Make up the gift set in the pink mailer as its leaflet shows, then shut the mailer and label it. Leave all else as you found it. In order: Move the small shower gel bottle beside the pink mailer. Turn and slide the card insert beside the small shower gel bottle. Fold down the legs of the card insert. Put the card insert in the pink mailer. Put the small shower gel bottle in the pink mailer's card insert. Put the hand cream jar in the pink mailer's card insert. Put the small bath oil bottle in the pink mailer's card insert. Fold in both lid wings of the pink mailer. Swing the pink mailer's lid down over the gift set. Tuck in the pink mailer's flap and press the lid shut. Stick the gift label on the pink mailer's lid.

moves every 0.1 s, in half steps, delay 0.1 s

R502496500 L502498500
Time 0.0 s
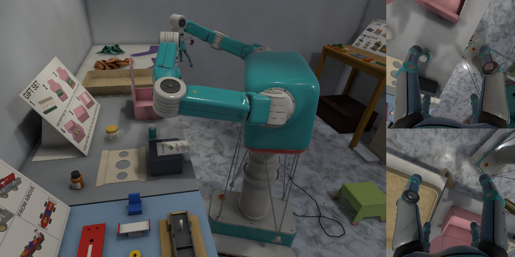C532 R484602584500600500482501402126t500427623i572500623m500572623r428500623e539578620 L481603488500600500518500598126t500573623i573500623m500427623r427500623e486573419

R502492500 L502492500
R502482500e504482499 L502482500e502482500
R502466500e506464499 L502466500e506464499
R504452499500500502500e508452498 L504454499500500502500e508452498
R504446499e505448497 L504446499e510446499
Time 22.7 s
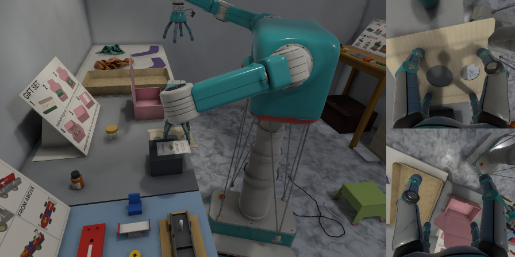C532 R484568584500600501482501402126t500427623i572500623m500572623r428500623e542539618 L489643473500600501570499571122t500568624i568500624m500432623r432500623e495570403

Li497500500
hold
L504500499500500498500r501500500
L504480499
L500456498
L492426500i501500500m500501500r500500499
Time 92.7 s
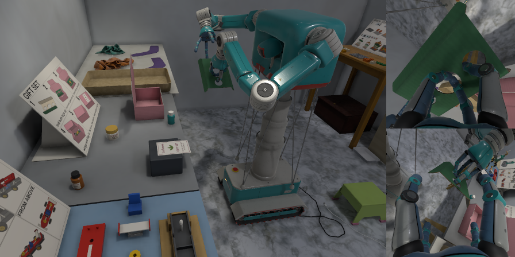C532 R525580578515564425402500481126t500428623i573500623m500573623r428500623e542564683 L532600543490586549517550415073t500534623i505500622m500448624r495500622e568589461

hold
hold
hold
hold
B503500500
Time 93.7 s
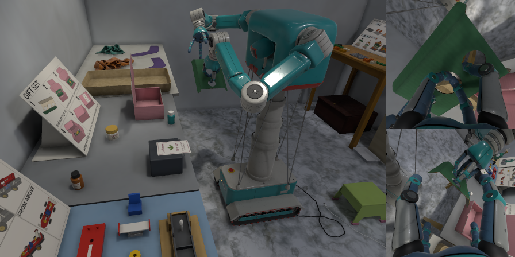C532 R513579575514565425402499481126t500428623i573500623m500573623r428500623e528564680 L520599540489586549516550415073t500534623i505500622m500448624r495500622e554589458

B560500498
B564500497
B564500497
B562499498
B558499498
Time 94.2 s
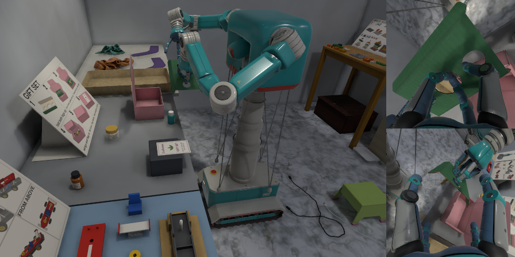C532 R481579569515564425402500481126t500428623i573500623m500573623r428500623e496564674 L489599534490586549517550415073t500534623i505500622m500448624r495500622e521589452

B551499499
B542499501
B531499502
B519499503
hold
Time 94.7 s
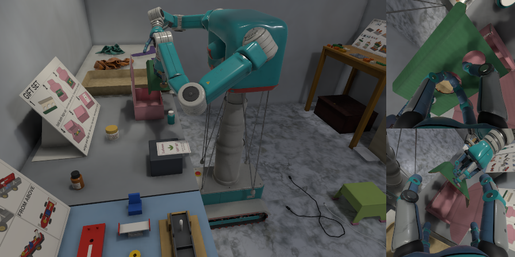C532 R459580566514565425402500482126t500428623i573500623m500573623r428500623e477564671 L466600531491586550516550415073t500534623i505500622m500448624r495500622e501589449

hold
hold
hold
hold
hold
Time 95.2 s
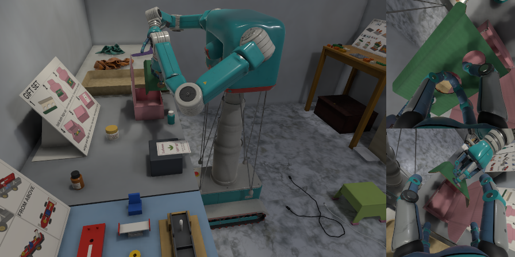C532 R458580565514564425402500482126t500428623i573500623m500573623r428500623e476565670 L465600530491586549516550415073t500534623i505500622m500448624r495500622e501589449

hold
hold
hold
hold
Rt500490496i510500495m500510495r489500495
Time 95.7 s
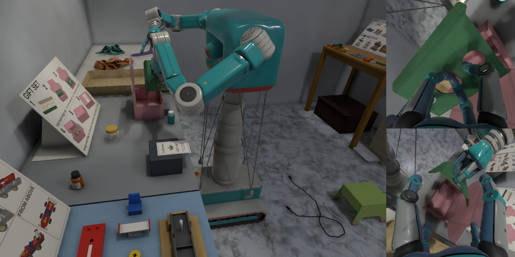C532 R458580565514565425402500481126t500428623i573500623m500573623r428500623e476565670 L465600530491586549516550415073t500534623i505500622m500448624r495500622e501589449

Rt500489495i515500492r485500492
Ri514500492m500508495r486500492
Rt500497498
hold
hold
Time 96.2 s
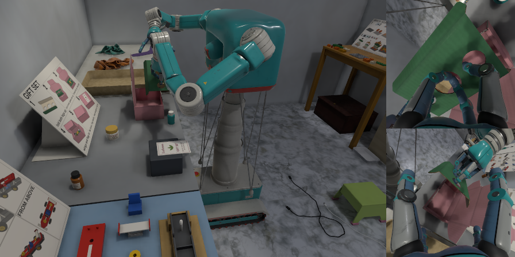C532 R458580565514564425402500481126t500417618i588500615m500582618r412500615e476565670 L465600530491586549516550415073t500534623i505500622m500448624r495500622e501589449

hold
hold
hold
R506508482
R511518464500498502500
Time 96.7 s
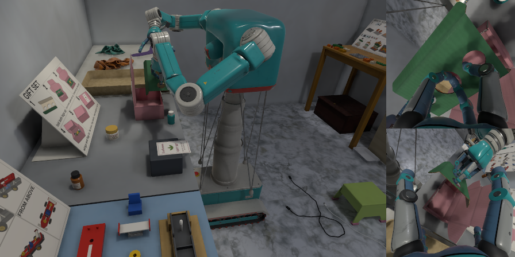C532 R458580565514565425402500482126t500417618i588500614m500583618r412500615e475565669 L465600530491586549516550415073t500534623i505500622m500448624r495500622e501589449

R513522455
R512522458
R509524465500498500500
R509522469
R507520471
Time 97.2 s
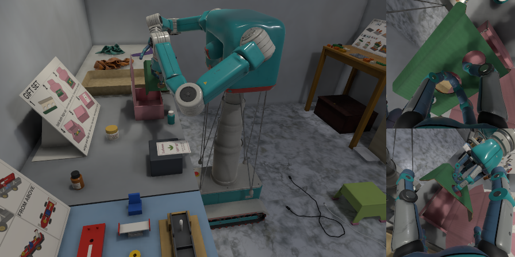C532 R461587554515565425402500480126t500417618i588500614m500583618r412500615e471570661 L465600530491586549516550415073t500534623i505500622m500448624r495500622e501589449

R506516476
R504508484
hold
hold
hold
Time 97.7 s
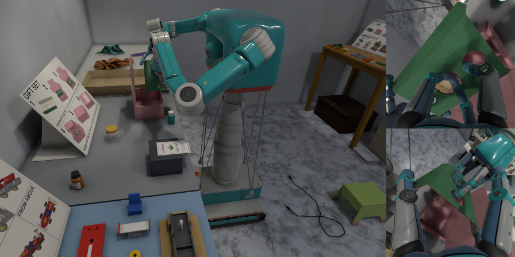C532 R462590550515565425402500480126t500417618i588500614m500583618r412500615e470572658 L465600530491586549516550415073t500534623i505500622m500448624r495500622e501589449

Rt500505503m500490505
Rt500501500m500491504
hold
R502498501t500496498m500492503
Rt500499500m500490504
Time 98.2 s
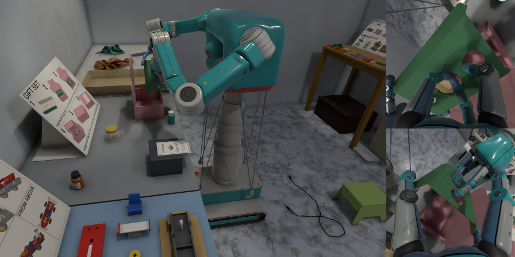C532 R462590550515565425402500480126t500417618i588500614m500575621r412500615e470572658 L465600530491586549516550415073t500534623i505500622m500448624r495500622e501589449

Rt500501501m500489504
Rt500501500m500489503
Rm500492502
hold
Rt500501501 Lt500503500i500500501r499500500
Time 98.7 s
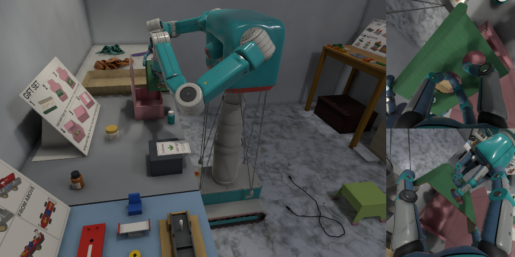C532 R462590550515565425402500480126t500417618i588500614m500567624r412500615e470572659 L465600530491586549516550415073t500534623i505500622m500448624r495500622e501589448

Rt500503502 Lt500505501i499500501
Lt500506501i498500500
Rt500501500 Lt500501500
Rm500495501 Lt500495499i499500499r501500500
Rt500499499m500494501 Lt500489498m500507500
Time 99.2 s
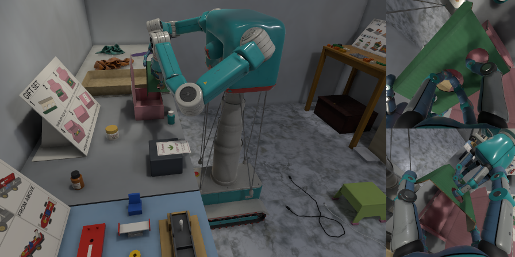C532 R462591550515565425402500480126t500419619i588500614m500565624r412500615e470572658 L465600530491586549516550415074t500542624i505500623m500454625r493500623e501589449

Rt500492495m500499502
Rt500485489m500508498 Lt500495500
R502496500t500485488m500511496 Lt500493499m500508500r502500499
Rt500495496m500511496 Lt500490499r503500498
Rt500502502m500510496 Lt500487498r502500499
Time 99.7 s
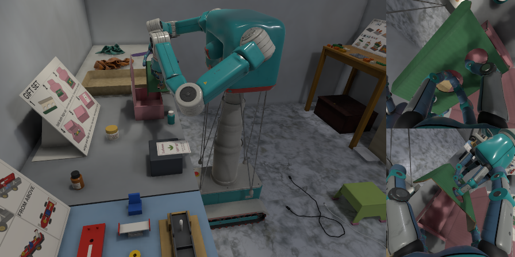C532 R462590550515565425402500480126t500404608i588500614m500573622r412500615e470572658 L465600530491586549516550415072t500540624i505500622m500454625r494500623e501589449

Rt500505504 Lt500485497m500509500r502500499
Rt500504503m500506497 Lt500484496i500500499r502500499
Rt500503502m500503498
Rt500502502
Rt500502502
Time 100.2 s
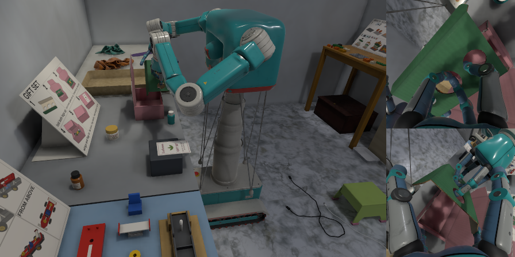C532 R462590550515565425402500480126t500411614i588500614m500582618r412500615e470572658 L465600530491586549516550415071t500535623i505500622m500451625r495500622e501589449

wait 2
Lt500491500i498500499m500499499r502500498
Lt500490500i496500499r503500497
Lt500490499i495500498m500501499r504500497
Li494500498m500505500r505500497
Lt500492499i494500497m500508500r507500497
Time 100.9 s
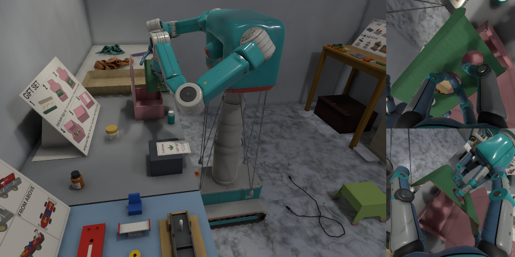C532 R462590550515565425402500480126t500411614i588500614m500583618r412500615e470572658 L465600530491586549516550415073t500533625i504500622m500447624r495500621e501589449

Lt500492499i493500496r506500497
hold
hold
hold
R502490500500502500500
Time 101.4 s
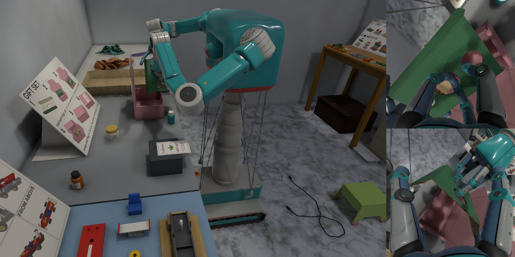C532 R462590550515565425402500480126t500411614i588500614m500583618r412500615e470572658 L465600530491586549516550415072t500533625i504500622m500448624r495500622e501589449

R502482500501504498500
R504478501503504495500
R504480501503504495500
R502486500
hold
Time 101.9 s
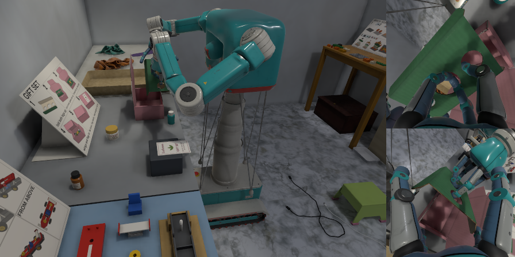C532 R462587550515565426402503483126t500411614i588500614m500583618r412500615e469569658 L465600530491586549516550415072t500533625i504500622m500448624r495500622e501589449

hold
hold
Rt500523509i476500508m500481505r524500508
R502498501t500528509i472500508m500478505r528500508
Ri476500506m500481504r523500506
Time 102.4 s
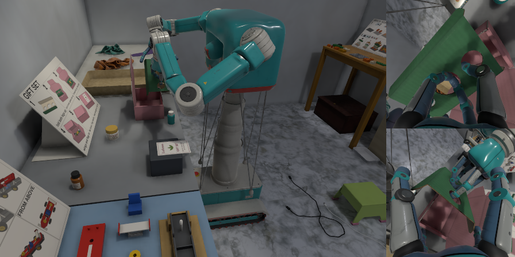C532 R462587550515565426402503483126t500429622i570500621m500569622r430500621e469570658 L465600530491586549516550415072t500533625i504500622m500448624r495500622e501589449

Rt500509502i490500502m500498501r509500502
Rt500499502i494500502m500492502r506500502
Rt500506503i484500502m500479503r516500502
Rt500515504i473500500m500467502r528500500
Rt500521503i473500499m500468501r528500499 Li500500499r502500499
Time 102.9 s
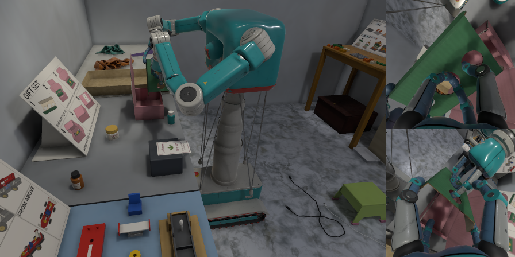C532 R462587550515565426402503483115t500434624i552500624m500562623r447500625e469570658 L465600530491586549516550415072t500533626i504500622m500448624r495500622e501589448

Rt500521501i477500495m500468497r523500495 Lt500491499m500504500r503500498
R502498500t500520498i489500497m500475497r510500497 Lm500503500r505500498
Rt500515497i499500498m500482497r501500498 Lt500490499i498500498m500501500r506500497
R502500501t500512497i502499500r498500500 Li497500497m500499499r506500497
R500500502i500498500m501500500 Li494500497m500500499r506500496
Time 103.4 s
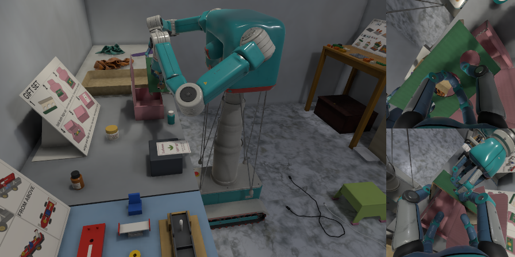C532 R462587550515565426402503482066t500455623i530500621m500534622r471500621e469570658 L465600530490586550517550415071t500532626i505500621m500448623r496500621e501589448

Rt500503500i501500501m500498500r498500501
R498498500t500501500i502500501m500500501r496500501
Rt500500501i503501501m500501500r496500501
R500498500t500502500m500502501r496500501
Rt500502500i502500500m500503500r497500501
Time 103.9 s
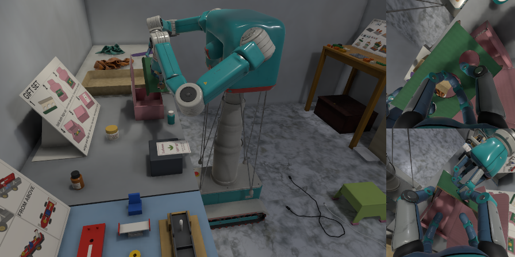C532 R462588550515565426402503482067t500454623i534500623m500535622r467500622e469570659 L465600530491586550517550415071t500531626i505500622m500447622r496500621e501589448

Rt500502500r497500501
Ri502500500m500502500
hold
hold
Rt500498500i513500501m500512501r487500500
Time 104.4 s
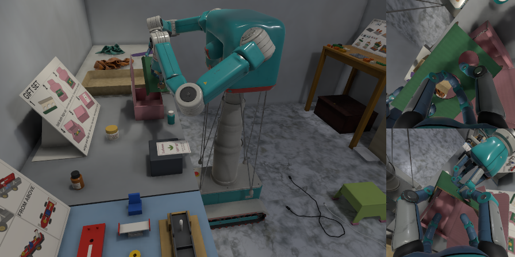C532 R462588550515565426402503483070t500454623i536500623m500537623r464500623e469570659 L465600530491586550517550415071t500531626i505500622m500447622r496500621e501589448

Rt500488500i522500501m500520501r479500500
Rt500484499i521500500m500520500r479500500
Rt500486499
Li498500499r501500500
Rt500501500 Lm500501500
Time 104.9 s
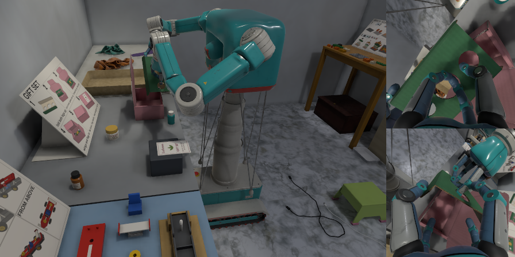C532 R462588550515565426402503483109t500436622i558500623m500558623r442500624e469570659 L465600530491586550516550415071t500531626i505500622m500447622r496500621e501589449

Rt500505501
Lm500501499r502500498
R502496501 Lm500501499
R504492507t500502500
R505486513t500502500
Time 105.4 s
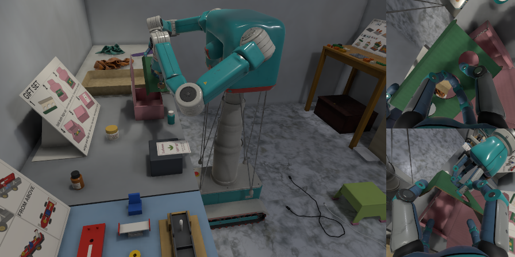C532 R462587551515565426402503483106t500440623i559500623m500559623r441500624e469570659 L465600530491586549516550415071t500530626i505500622m500446621r496500621e501589449

R505482519
R504476524
R500470531
R496466534
R496464534
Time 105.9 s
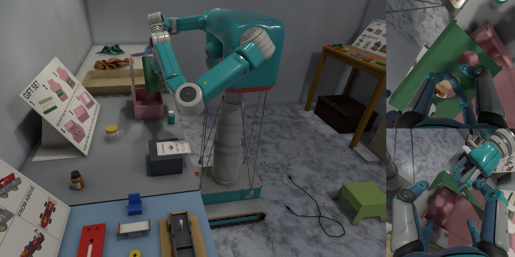C532 R462581558515565426402503483104t500441623i559500623m500559623r441500624e472566665 L465600530491586549516550415071t500530626i505500622m500446621r496500621e501589449

R497470530
R498482517
hold
hold
hold
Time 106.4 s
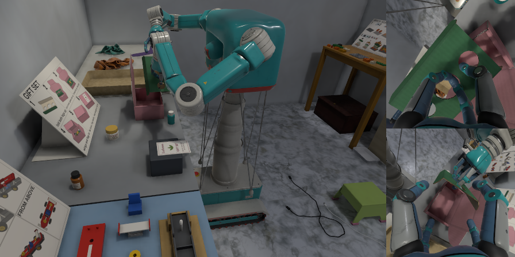C532 R461578562515566426402503483104t500441623i559500623m500559623r441500624e474564668 L465600530491586549516550415071t500530626i505500622m500446621r496500621e501589449

R499494490501496504500t500494500i506500500m500506500r494500500
R497490480504490507500t500488501i514500500m500514500r486500500
R494488477506488509500m500512500
R494486477506488509500t500493500
R494488477506488509500t500497499
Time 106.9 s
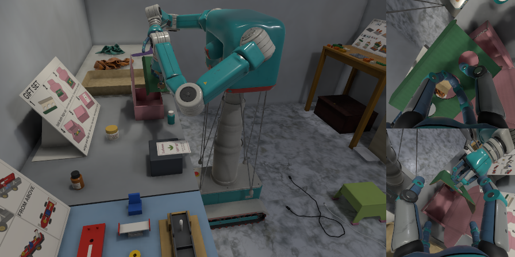C532 R460576557517569430403498475126t500429624i573500623m500573623r427500623e469562661 L465600530491586549516550415071t500530626i505500622m500446621r496500621e501589449

R496490476504488509500
R499502473504492507500
R503514470503496505500
R505522472
R508526475
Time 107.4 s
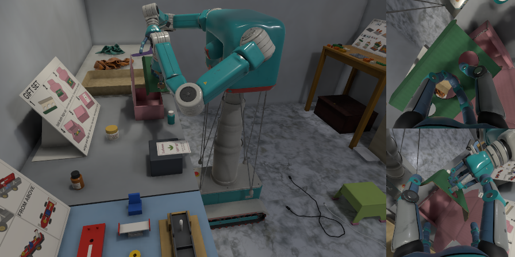C532 R460578551517572433405494469126t500428623i573500623m500573623r427500623e464563653 L465600530491586549516550415071t500530626i505500622m500446621r496500621e501589449

R506524484
R504518491
R501508498
R502502500
hold
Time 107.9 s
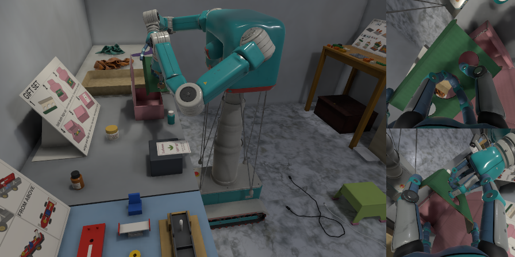C532 R460584548517572433405494469126t500427623i573500623m500573623r427500623e464565652 L465600530491586549516550415071t500530626i505500622m500446621r496500621e501589449

hold
Ri496500500m500496500r505500500
Ri495500500m500495500
Ri495500500m500499500
Ri495500500m500502500r503500499
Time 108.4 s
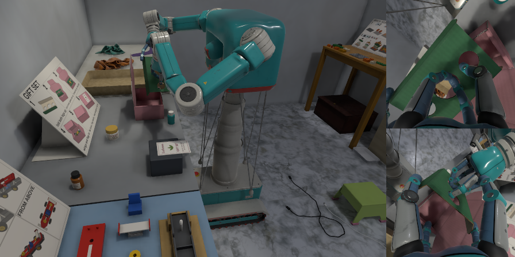C532 R460584548517572433405494469126t500427623i568500623m500569623r432500624e464565652 L465600530491586549516550415071t500530626i505500622m500446621r496500621e501589449

Ri495500500r504500499
R500498502
Rt500508502i491500502m500488503r509500502
Rt500517505i480500503m500475505r520500504
Rt500523505i471500501m500466504r529500502
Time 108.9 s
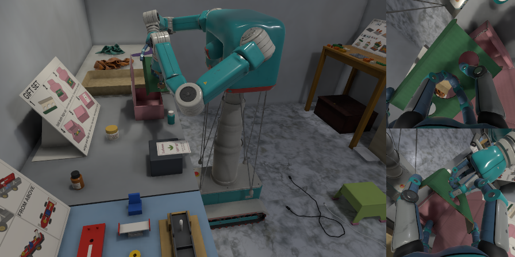C532 R460584548517572433405494469120t500432624i556500625m500566625r443500625e464565652 L465600530491587549516550415071t500530626i505500622m500446621r496500621e501589449

Ri476500500r524500501
Rt500520500i482500497m500471499r518500497
Rt500522497i488500495m500471496r512500495
Rt500515497i500500497m500479496r500500497
Rt500513497i500500498m500486496r500500498 Lr501500500
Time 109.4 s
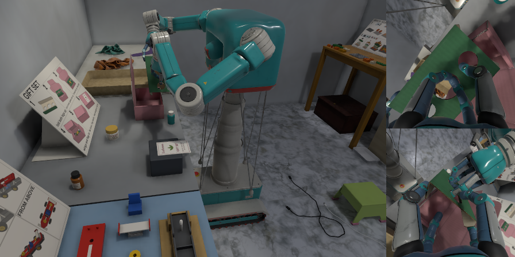C532 R460584548517572433405494469077t500452625i530500623m500543625r471500623e464565652 L465600530491586550516550415066t500526625i506500622m500447621r495500621e501589449

Ri497500499m500493498r501500499 Li498500499
Rt500507499i496501500
Rt500504499i498501500m500499500r500500501 Lm500499499r503500499
Ri500501501m500502501r497500501 Lr505500498
Rt500502500i501501500m500504501r496500501 Lr506500497
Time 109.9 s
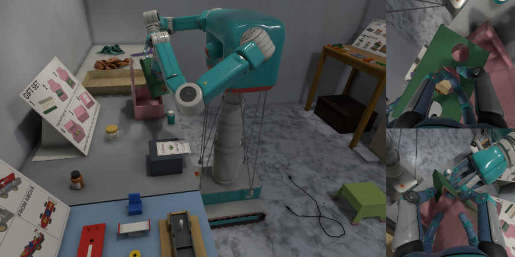C532 R460584548517572433405494469061t500458623i532500623m500532622r470500622e464565652 L465600530491586549517550415063t500524625i506500622m500448621r495500622e501589449

Ri501501500r496500500 Lr506500496
Ri501501500m500503500 Lm500499499r502500498
Rr498500500 Lr501500499
Rm500502500
Lr501500500
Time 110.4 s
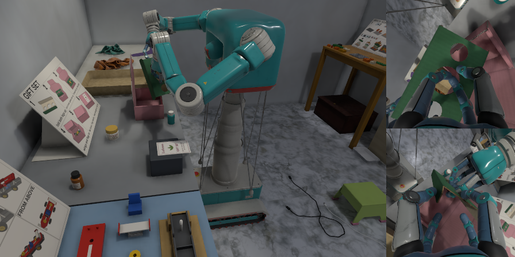C532 R460584548517572433405494469066t500458623i534500623m500537623r466500622e464565652 L465600530491586550517550415062t500524625i506500622m500449620r496500621e501589448

Rt500506500i499500500m500499500r501500501
Rt500513499m500499500 Lm500499499
Rt500514499i498500500 Lr503500498
Rt500515498i497500500
R502496500500500500500t500514498i495500500 Lr504500497
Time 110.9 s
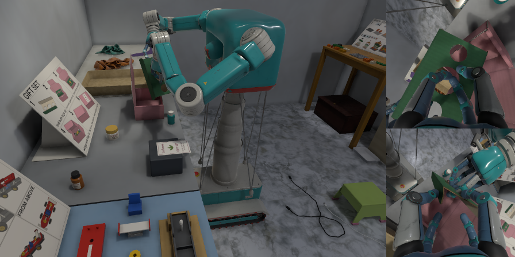C532 R460584548517572433405494469057t500466623i535500624m500537623r466500623e464565652 L465600530491586550517550415061t500524625i506500622m500449619r496500621e501589448

Rt500510498i493500499 Lm500499499
Rt500504498i491500498 Lr504500497
Rt500496499i491500498
Lr504500498
Lm500499499r501500500
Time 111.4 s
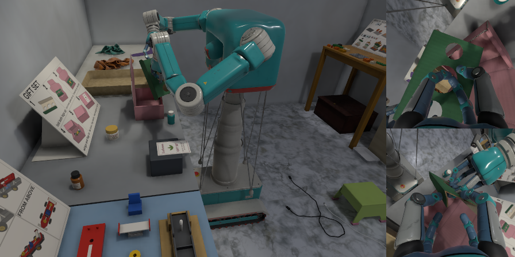C532 R460584548518572433405494468055t500468622i531500623m500536623r467500623e464565652 L465600530491586549517550415061t500524625i507500622m500449618r497500620e501589449

Lr500500501
hold
hold
R496488501499498504500 L498488500499500504500m500499499
R494482501496498507500 L494480501496498509500
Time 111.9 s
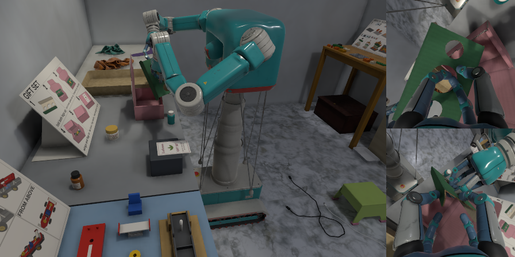C532 R460583548517572433406493468057t500465622i529500623m500536623r467500623e464565652 L465599530490586549517550415060t500524625i507500622m500450618r496500622e501589449

R490484502495496512500 L490482502495496512500
R489494505495494514500 L488490503495496514500
R486500503493494514500t500500501i508500500 L484494502494496516500m500499499
R486500503493496514500t500500502 L484496502494494516500
R486500503493496514500t500500502i508500500 L486498503494494516500
